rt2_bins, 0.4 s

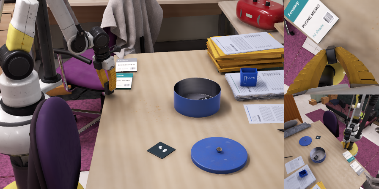R 162 363 40, -2 17 -99, 100 -2 -3, 20. Camera 1458 -886 1007, -58 65 -49, 76 65 -3

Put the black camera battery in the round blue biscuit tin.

0 138 132 181 128 128 128 245
